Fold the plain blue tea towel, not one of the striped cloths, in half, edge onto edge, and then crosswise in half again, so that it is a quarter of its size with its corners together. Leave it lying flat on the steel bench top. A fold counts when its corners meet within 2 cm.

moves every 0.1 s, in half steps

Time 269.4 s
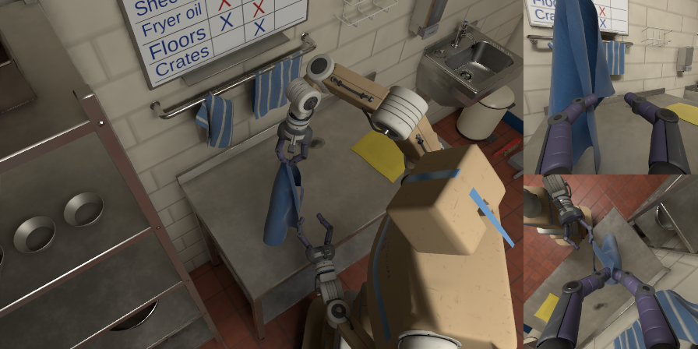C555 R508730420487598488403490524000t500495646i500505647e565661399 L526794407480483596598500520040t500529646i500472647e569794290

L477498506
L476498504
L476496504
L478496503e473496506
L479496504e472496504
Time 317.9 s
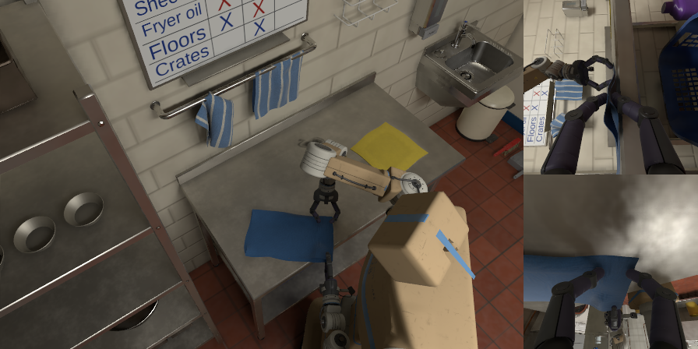C555 R545851435496591458600500491032t500483646i500531646e531747433 L545851397502500600500600500000t500507647i500491649e551835272

R494506499t500505500i500500501 L497490502
R494506499t500505500i500501501 L498490501
R496506498t500507497i500486498 L497490499
R497506499t500516491i500469491 L497492499
R494506499t500524486i500455483 L497492502
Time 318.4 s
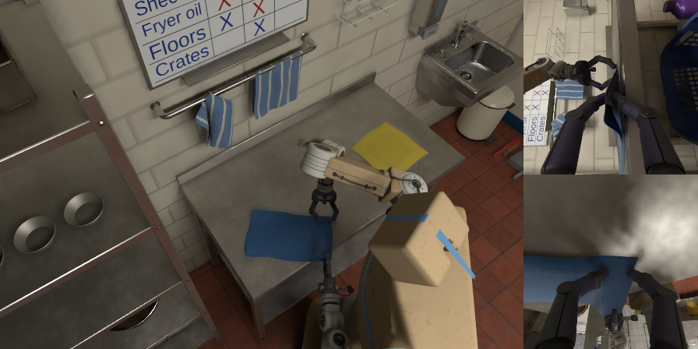C555 R543851436497591458600500491014t500494643i500524644e531748432 L544850397502500600500600500000t500507647i500491649e550835273

R494502499t500520489i500465485 L497492502
Rt500515493i500477490 L497492499
Rt500515493 L499492498
R502490496t500516492i500476488 L499490498
R501484497t500517490i500474486 L496488498
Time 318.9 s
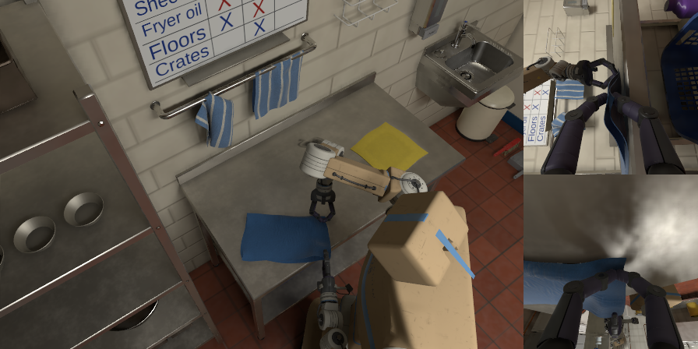C555 R542851436496591459600500491000t500502641i500512642e531747432 L543848398502500600500600500000t500507647i500491649e549835273

R499478498t500518490i500473486 L496484498
R496474498i500472485 L496480498
R496476498t500495505i500502504 L499482498
R501486497t500492504 L499490498
Rt500493503i500500502
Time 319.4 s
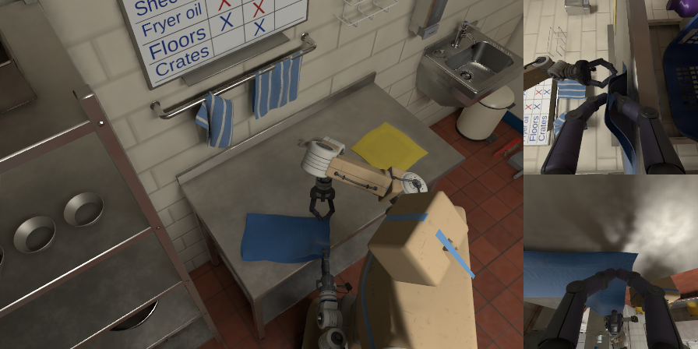C555 R541846436496591459600500491000t500499645i500515646e532743431 L542845398502500600500600500000t500507647i500491649e548834272

Ri500496500
Ri500495500
Ri500495500
Ri500495500
Ri500495500
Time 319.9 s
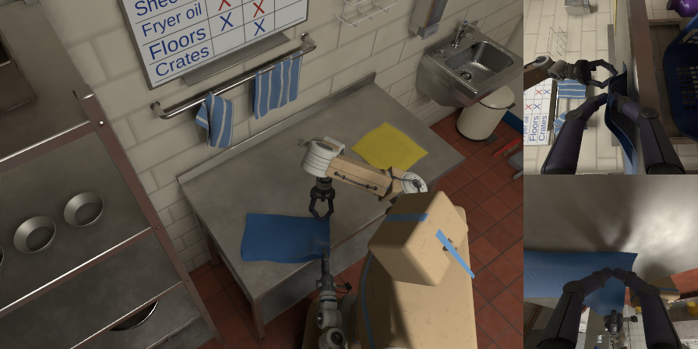C555 R541846436496591459600500491000t500495646i500509647e532743431 L542845398502500600500600500000t500507647i500491649e548834272

Ri500495500
Rt500507497i500490496
Rt500509496i500487494
Rt500504498i500495497
hold
hold
Rt500503499i500495498
hold
hold
Ri500496498
Rt500502498
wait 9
R507496496500498500500t500499500i500500499
R511496491499496498500t500485502i500513501
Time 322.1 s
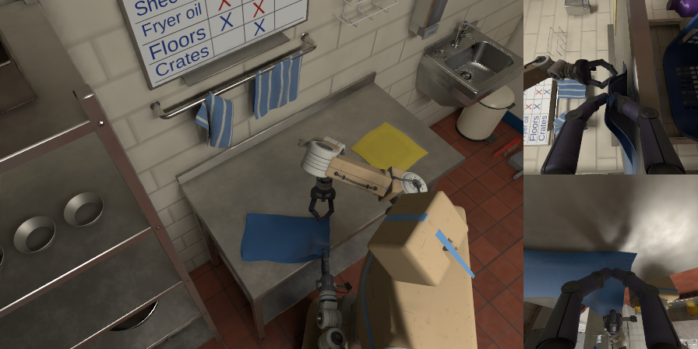C555 R542846435497591458600500492000t500493645i500509646e532743431 L542845398502500600500600500000t500507647i500491649e548834272

R509496489t500472501i500527501
R503496491t500470500i500529501
R499496491t500480499
R499498491
R499498491i500503499
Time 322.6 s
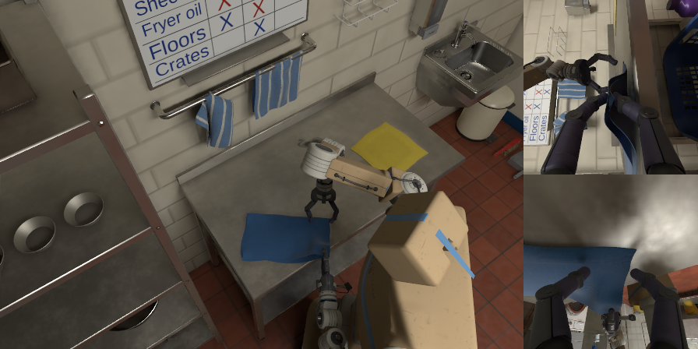C555 R542846433498591458600499493061t500461646i500538647e532743429 L542845398502500600500600500000t500507647i500491649e548834272

R501498490
R499500491t500501500
R499500491
R499500491
R501500490
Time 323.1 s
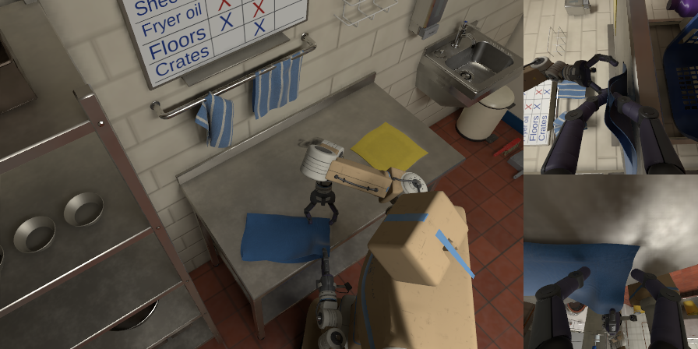C555 R542847432498591458600499493061t500461646i500538647e531744427 L542845398502500600500600500000t500507647i500491649e548834272

R501500490
R499498491
R498500494
R501502497
R502502499
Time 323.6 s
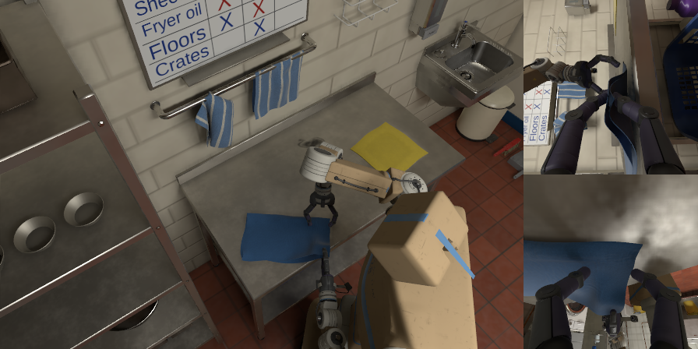C555 R541848430498591458600499493061t500461646i500538647e531744426 L542845398502500600500600500000t500507647i500491649e548834272

R502500499
R502502499
R503502498
R503502498
R502504496
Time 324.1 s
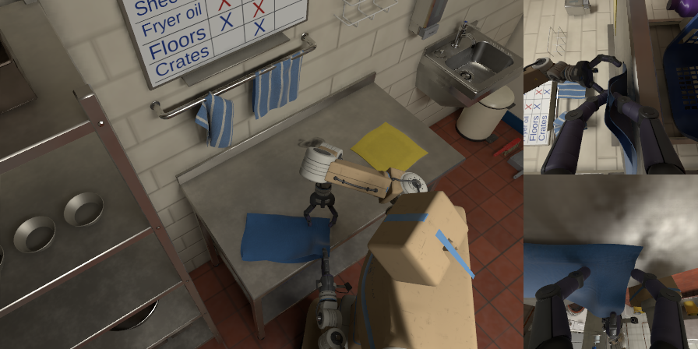C555 R541849430498591458600499493061t500461646i500538647e530745427 L542845398502500600500600500000t500507647i500491649e548834272

R501506497
R502506499
R502504499
R501504497
R501504497
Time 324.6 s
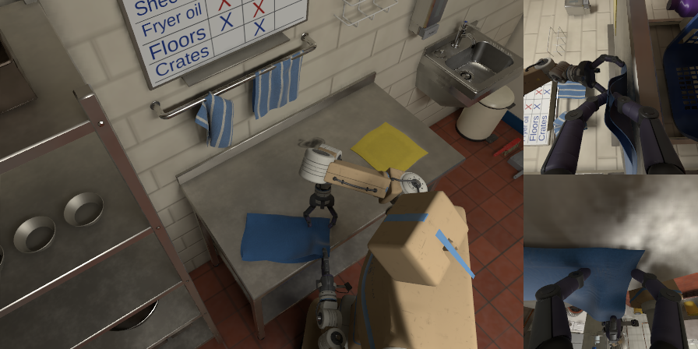C555 R541851430497591458600500493061t500462646i500539646e530747427 L542845398502500600500600500000t500507647i500491649e548834272

R502504499i500499500
hold
R503504498
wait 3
R502504499500500500500
Rt500505501i500495501
Rt500505500
L504498499
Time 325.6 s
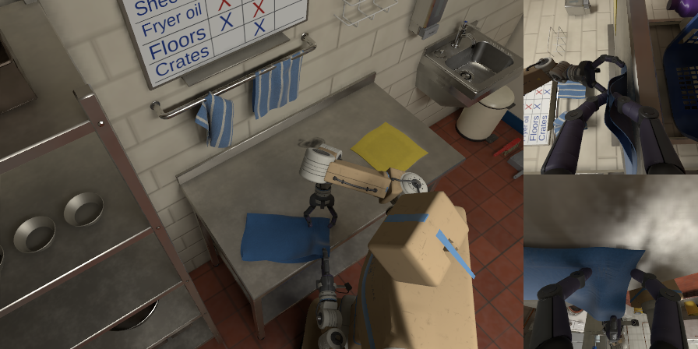C555 R541851430497590457600500493057t500464646i500538647e530747428 L542845398502500600500600500000t500507647i500491649e548834272

R501506497t500505500i500495500
Rt500505500 L506500501
Rt500505500 L506500501
Rt500505500i500495500 L506500498
Rt500505500 L506500498
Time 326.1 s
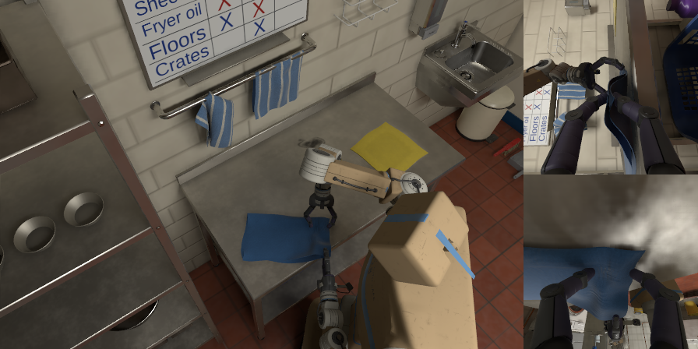C555 R541851430497590458600500493051t500469646i500536646e530747428 L543845398502500600500600500000t500507647i500491649e548835273

R502506499t500505500i500499500
Rt500505500 L504500499
Rt500505500 L504500499
Rt500505500i500500501 L506500501
R503506498t500508498i500486498 L506500501
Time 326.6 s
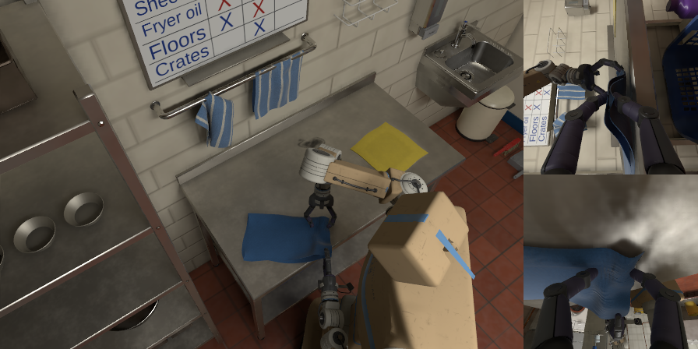C555 R540851430497590457600500493047t500473646i500537646e530747428 L544846398502500600500600500000t500507647i500491649e549835273

Rt500518494i500470493
R502504499t500527488i500457483 L504498499
R502502499t500525490i500465485 L506498498
Rt500516495i500479492 L506500498
Rt500509499i500488497 L506500498
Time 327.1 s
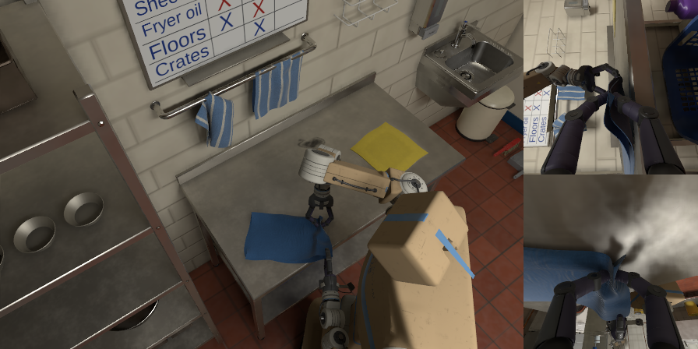C555 R540852430497591458600500493002t500493641i500511642e530748427 L544846398502500600500600500000t500507647i500491649e550835273

Rt500504501i500494500 L506500498
R501498497t500508498i500488496
R499500498t500511496i500483493 L504500499
Rt500514494i500478490 L504500499
Rt500516492i500475488 L506500498
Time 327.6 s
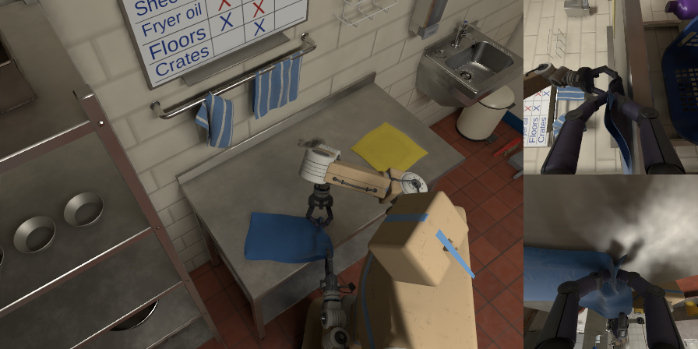C555 R540851430497591458600500493002t500494643i500512643e530748427 L545847399502500600500600500000t500507647i500491649e550835273

Rt500519490i500471485 L504498499
Rt500520489i500469483
hold
Rt500520488i500469482
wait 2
R502498499
R502496499
R502494496 L501496497
R502490496t500518490i500472485 L501494497
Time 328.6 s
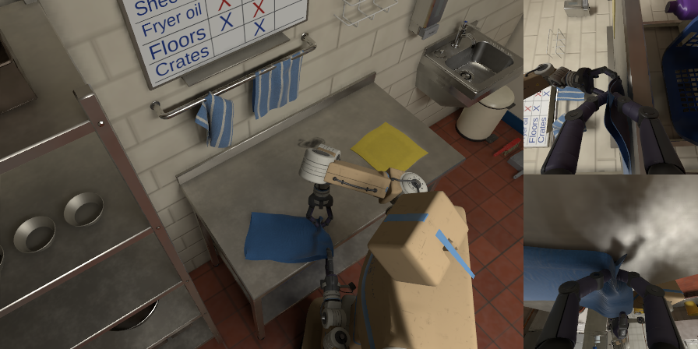C555 R540851430497591458600500493001t500494643i500512644e530747427 L546847399502500600500600500000t500507647i500491649e550835273

R501486497t500513494i500480491 L499490498
R499482498t500507498i500488496 L494486499
R497478499 L492482498
R497474499t500509496i500486495 L491480497
R493472500 L489478498
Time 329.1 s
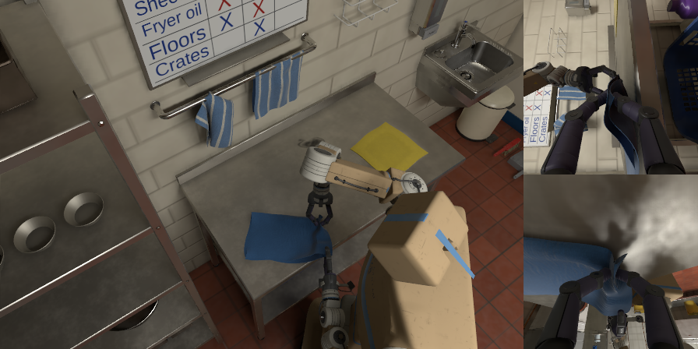C555 R539846431497591458600500493003t500493644i500513645e531744426 L544843399502500600500600500000t500507647i500491649e549835273

R492472498 L489478498
R494482499t500510496i500485494 L493484500
L499492498
hold
Rt500510495
R502496496t500511495
hold
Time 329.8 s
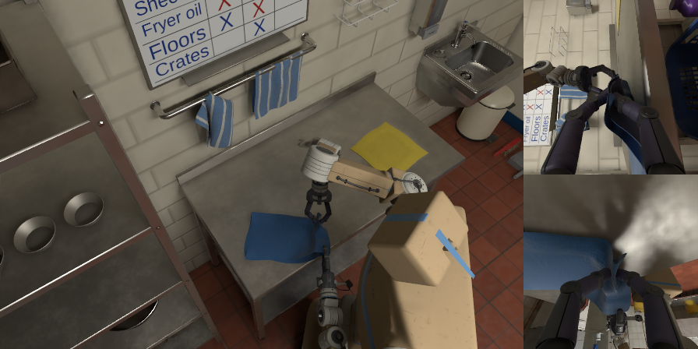C555 R538843431497591458600500493003t500494645i500513645e532741424 L542840399502500600500600500000t500507647i500491649e547834273

R493490497 L494488499499500491500
R478474500503500501500i500484493 L476470499496498479500
R466460499506498501500 L463454498492496469500
R463456498506498501500 L457450497490496463500
R465460497506500501500 L458454499490496463500
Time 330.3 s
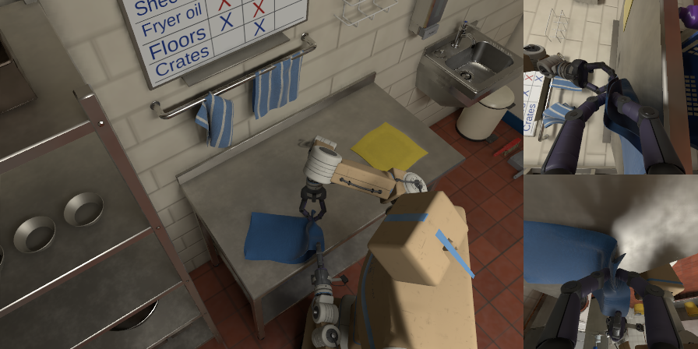C555 R531836431497592460600500494003t500494645i500513645e533736420 L535833399500505600520598495000t500507647i500491649e543833273

R468464499506500501500e513468484 L458456499491496465500
R469466501504500499500e517464493 L458458499491496465500
R471468500504500499500e517468496 L460462500491496465500
R473472499506500501500e513478491 L460466500490494463500
R474474498506500501500 L461468499490494466500
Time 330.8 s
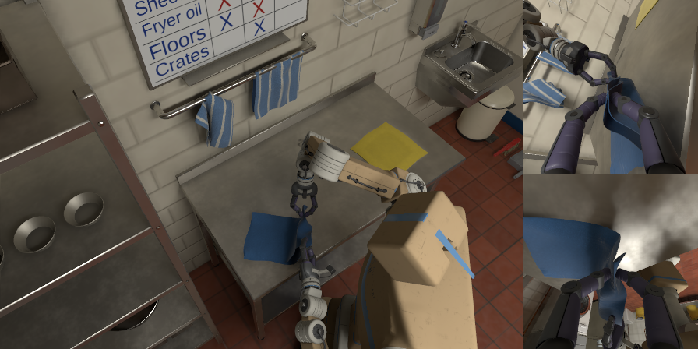C555 R523829431497594465600500494003t500494645i500513645e537728416 L524824399499515599551585488000t500507647i500491649e534828277

R474476498504500499500 L460470500491494465500
R474478498504500499500 L460476500491492465500
R473482499506500501500 L458480499490490463500
R471486500506500501500 L458484499490490463500
R471492500504500499500 L458492499490490466500
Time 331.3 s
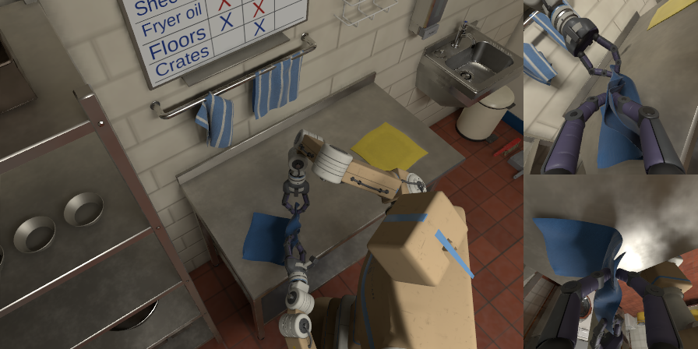C555 R515824432498595469600500494003t500494645i500513645e538726414 L512818400498524597576563486000t500507647i500491649e525822281

R468498499504500499500 L458498499490490466500
R467502500506502501500 L457502500491490465500
R466506499506502501500 L458508502491488465500
R466512499506500501500 L457516500490486466500
R466516499506500501500 L457520500491488468500
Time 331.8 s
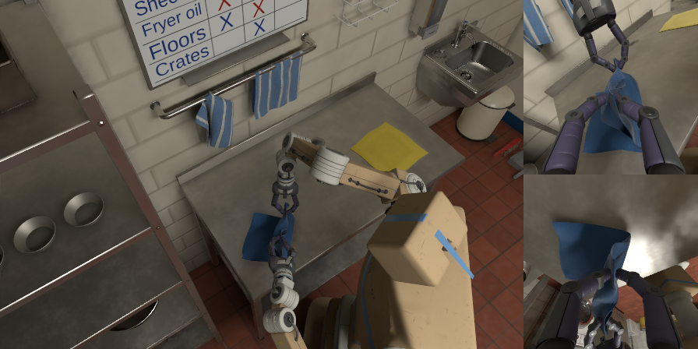C555 R505826432498596473600500493003t500494645i500513645e536729414 L500821400497533594593535490000t500507647i500491649e520817286

R466520499506500501500 L457526500492486467500
R464524500506500501500 L455530501491486468500
R471520500 L465526502492488474500
R486510500503500501500 L480512499
L498502497498498497500e493492500
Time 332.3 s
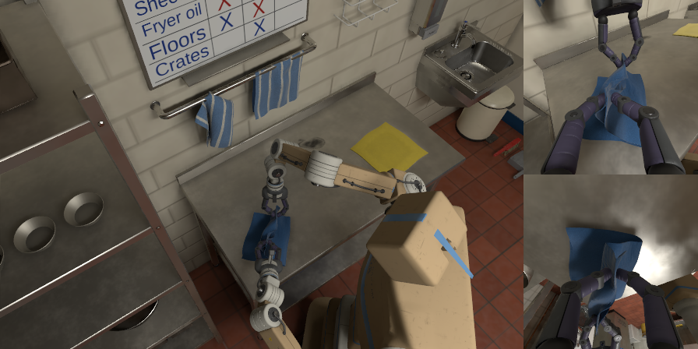C555 R497831433498597477600500493003t500494645i500513645e533734416 L490828401497540592599511498000t500507647i500491649e518814290

Le493492497
L503496498
hold
hold
hold
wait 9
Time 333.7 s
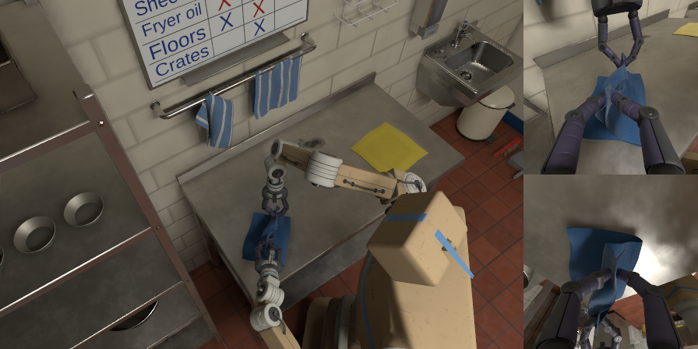C555 R497831433498597477600500493003t500494645i500513645e533734415 L490828401497541591599511498000t500507647i500491649e517813290

R491508497502504499500e491522501 L481508496499500496500
R478518496503506501500e484536501 L459518496499500491500
R473524496503508501500e484538506 L452526496498502489500
R476524497503508501500e487534509 L457528497498504489500
R482526498502506499500t500512494i500482492e488538511 L465532497497504492500
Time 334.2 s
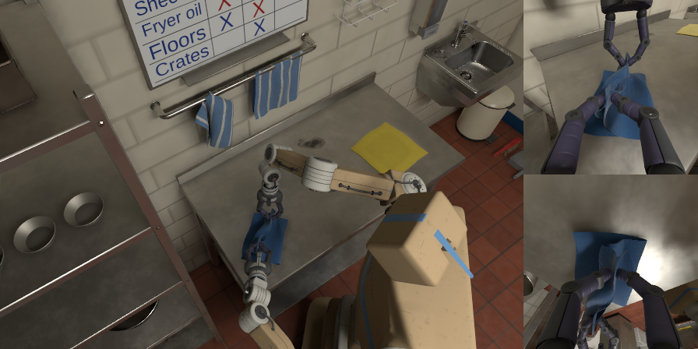C555 R492836432498598479599500488003t500494645i500513645e531741415 L481834401502542591600504496000t500507647i500491649e513807294

R484526498502506499500t500511495i500484493e489536512 L467532498497504495500
R487526499t500513493i500480491e492532513 L473534499498502497500
R489522498499502503500t500516491i500476488e492532513 L480532499498502497500
R492520498499502503500t500518490i500473486e493532507 L484532498
R494518499t500521488i500470483 L489528498e502452557
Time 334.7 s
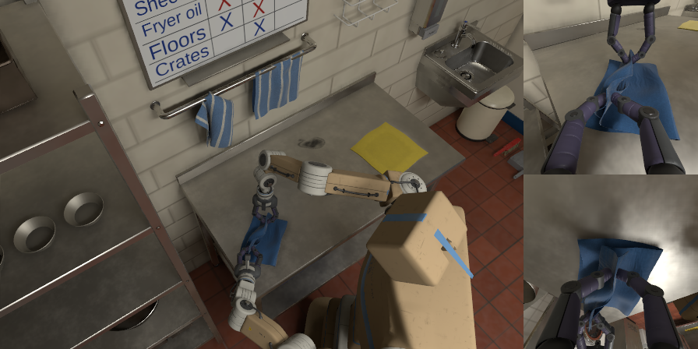C555 R487844432497598479599500485002t500494645i500513645e528749417 L474843402507543590600500493000t500507647i500491649e511795305

R496516498t500523486i500467480 L489528495e512464554
R497514499t500524485i500465479 L488522493
R500508500 L494512492
hold
hold
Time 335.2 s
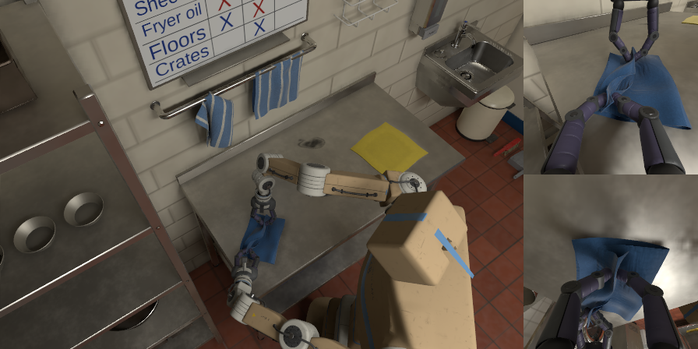C555 R486847432497598479599500485001t500494645i500512645e528752418 L471848402507543590600500493000t500507647i500491649e513791313

hold
hold
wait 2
Re503492515
R507494500 L510500493
R518484498500502500500 L522490493499498498500e487518463
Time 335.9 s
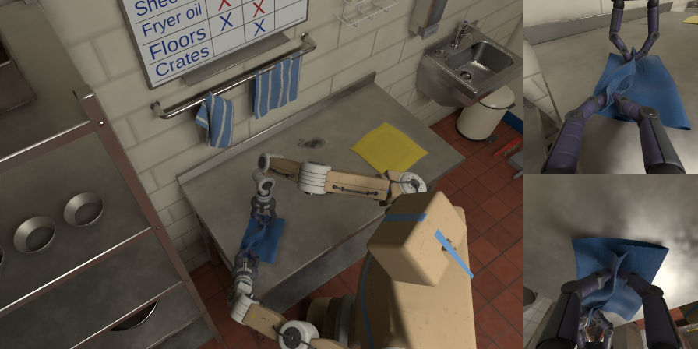C555 R486847432497598479599500484001t500494645i500512645e528750419 L472848402506543590600500493000t500507647i500491649e513791313

R527476494500504500500 L534476490501500497500e486540435
R535470491500504500500 L538462482502504499500e496556426
R540468488497504499500e509466482 L543456478501504502500e507558438
R547466488497504499500 L549454480501502502500
R550466488497504499500 L553454482503502501500
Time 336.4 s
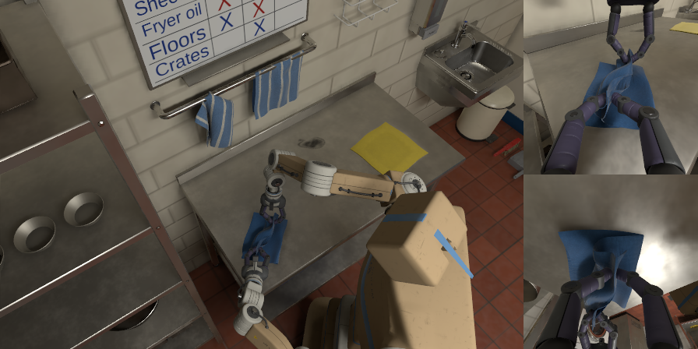C555 R496839430495597478598500480001t500494645i500512645e531741412 L482839399508542590600500491000t500507647i500491649e513805296

R554468488496502501500t500519489i500472485e513466484 L557458481
R558468486496500501500t500513493i500480491e520454494 L562458481
R562472485494500499500t500511495i500484493e523450506 L563462480
R565476486493500500500e523454509 L566466480
R567480485493498500500e519466507 L569474481
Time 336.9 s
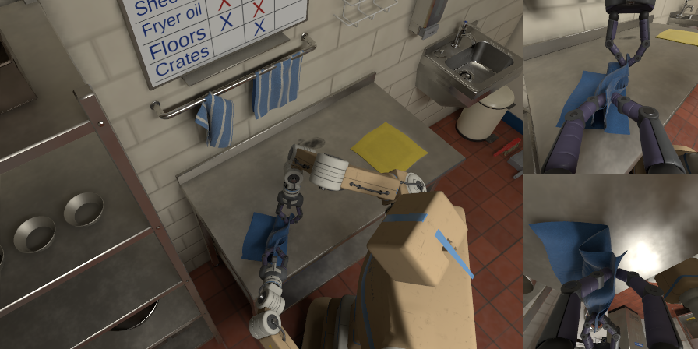C555 R511833426493596473598501479003t500494645i500513646e536729409 L499830395508541591600500491000t500507647i500491649e519815287

R565486486493498500500e517472508 L567480482
R558492486493500500500e511482509 L561488483
R549496487493500500500 L552494487
R533502492 L532502491
R511506498500500500500 L509508496
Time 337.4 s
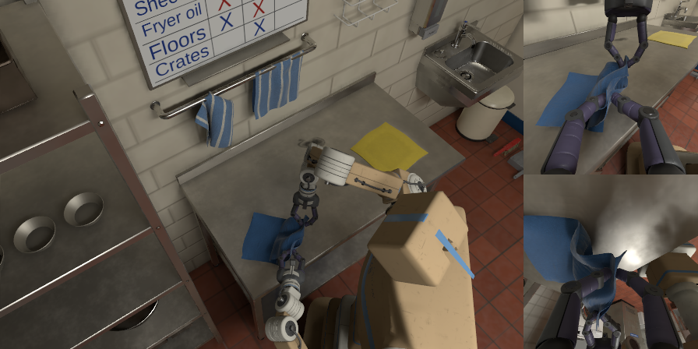C555 R523832423493595468598500479003t500494645i500513646e539724410 L511828392508541591600500491000t500507647i500491649e525821283

R487510502503500498500 L487512502
R466512506508498497500 L466514506
R455514508509498499500 L452518510
R452514510509500499500 L448520513
R453516509507502500500t500514493i500480491 L448522513
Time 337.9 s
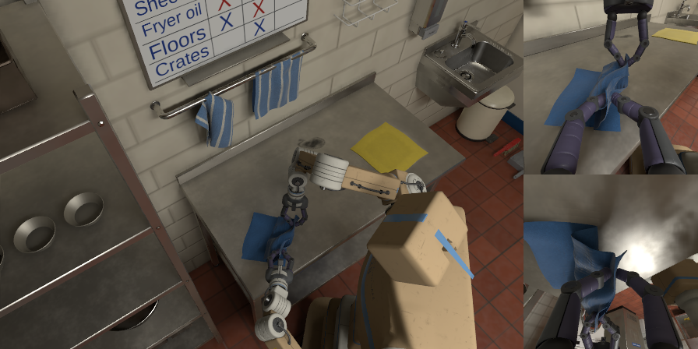C555 R513836426495597474598499480002t500494645i500512646e536729409 L501834395509541591600500490000t500507647i500491649e522819286

R458516509506500498500t500513493i500481491 L450522512
R468512507504500499500t500514493i500480491 L464518507
Rt500513493i500481491
R500498500t500512495i500484493
L502498496
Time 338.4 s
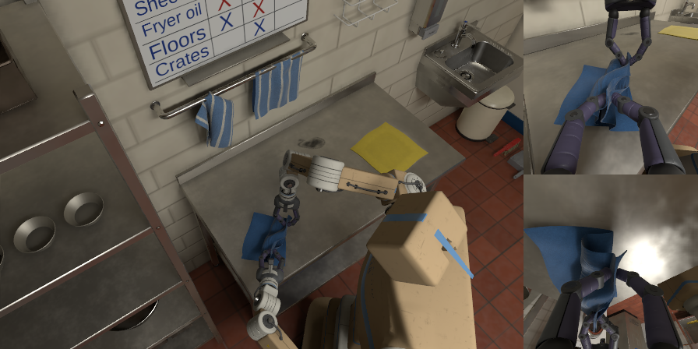C555 R507839427496597477598499479003t500494646i500513646e534733410 L494837396509541591600500490000t500507647i500491649e519816289

R503498498501500502500 L501498497
Rt500512494i500483492
hold
hold
R504472499498500501500 L508470497
R506450498 L514442496
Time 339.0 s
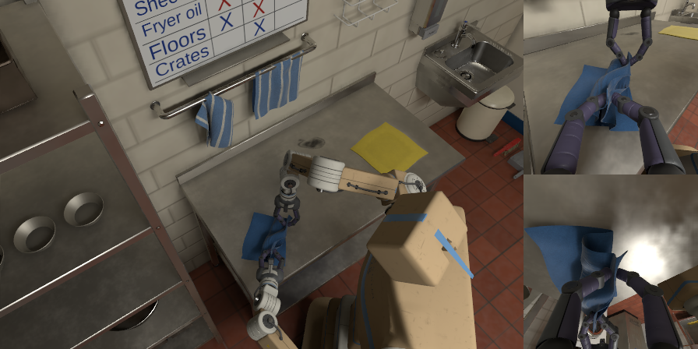C555 R507837427495597476598500479003t500494646i500513646e535731410 L494835396509541591600500491000t500507647i500491649e519815288

R509442499497500502500 L519430497
R511446498496500501500 L523434494
R515450497496500501500 L526440495500502500500
R519456497496500501500 L530448495
R528470496496498501500e517476508 L539462493502502503500
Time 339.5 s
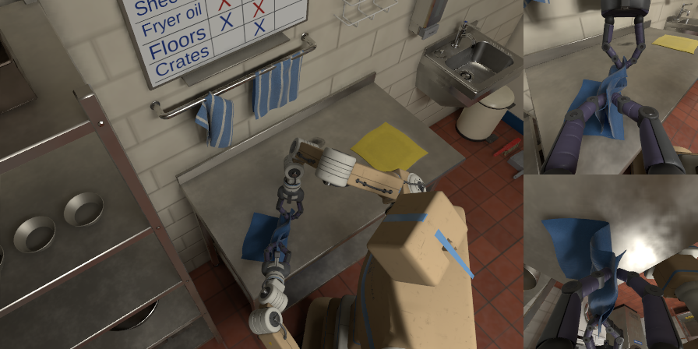C555 R510824426494596474598501479002t500494646i500513646e540723409 L500819395509541591600500490000t500507647i500491649e517813289

R537482495496498501500 L545478492503504505500
R543500493494500502500 L549498491504506509500
R546516493493500500500 L554514491505506511500
R549528494493500500500 L555528492506506513500
R550534493493500500500 L555536492506506516500
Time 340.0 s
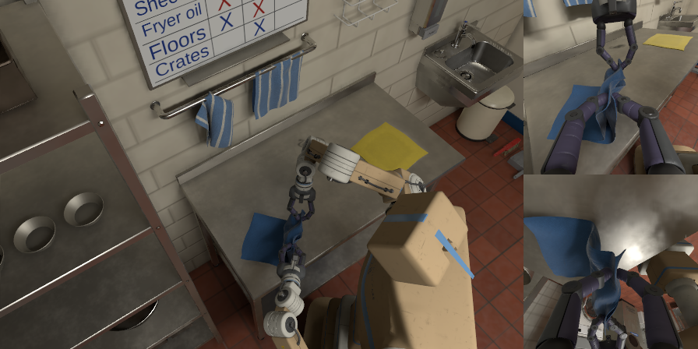C555 R521826425493595468598500479002t500494646i500513646e542721411 L513820393509539592599509487000t500507647i500491649e523820286

R549538494494500502500 L552540492506508516500
R543536496496500501500 L549542491506508513500
R541534497496500501500 L549544494507506514500e544530473
R537532497496500501500 L546542493507506514500e544528473
R532528498496500501500 L543538493506506513500
